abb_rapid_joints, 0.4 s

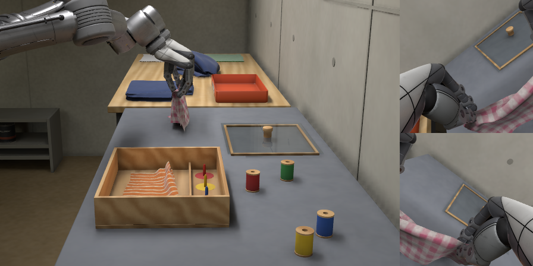R joints 106 12 -89 83 67 -77 100, 661 210 127, 2 0 -100, 100 -2 2, 0, tips 17 38 134, 24 51 135, 7 51 135, -11 52 132. L joints 83 87 -85 116 66 -52 58, 666 383 127, 1 0 -100, -100 2 -1, 0, tips 17 -40 136, 25 -53 135, 7 -52 136, -11 -51 131. Torso joints 598. Base. Camera 693 -1438 480, 2 96 -28, 100 -2 0
T_ROB_R: MoveAbsJ [105.9,11.8,-89.0,83.0,66.5,-77.4,100.0], vmax, fine, tool0;
T_ROB_R: g_MoveTo 0.0;
T_ROB_R: Set_thumb [16.6,38.5,133.7];
T_ROB_R: Set_index [24.0,51.4,134.7];
T_ROB_R: Set_middle [6.6,50.9,134.7];
T_ROB_R: Set_ring [-10.9,51.5,131.8];
T_ROB_L: MoveAbsJ [82.5,86.6,-85.2,115.8,66.1,-52.2,58.2], vmax, fine, tool0;
T_ROB_L: g_MoveTo 0.0;
T_ROB_L: Set_thumb [16.7,-40.3,135.6];
T_ROB_L: Set_index [25.2,-52.5,135.2];
T_ROB_L: Set_middle [6.8,-51.9,135.7];
T_ROB_L: Set_ring [-11.1,-51.4,131.3];
Set_torso [598.3];
Set_base [0.0,0.0,0.0];

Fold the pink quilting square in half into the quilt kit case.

T_ROB_R: MoveAbsJ [108.3,23.8,-86.1,96.2,70.0,-80.7,99.7], vmax, fine, tool0;
T_ROB_R: Set_thumb [17.6,54.4,128.6];
T_ROB_R: Set_index [22.1,40.6,130.2];
T_ROB_R: Set_middle [6.0,45.8,131.9];
T_ROB_L: MoveAbsJ [89.7,83.4,-82.6,120.8,69.6,-62.1,64.1], vmax, fine, tool0;
T_ROB_L: Set_thumb [19.2,-64.4,126.2];
T_ROB_L: Set_index [22.2,-41.0,130.0];
T_ROB_L: Set_middle [6.0,-45.1,132.2];
T_ROB_L: Set_ring [-11.1,-51.9,131.6];
Set_base [0.1,0.2,0.0];
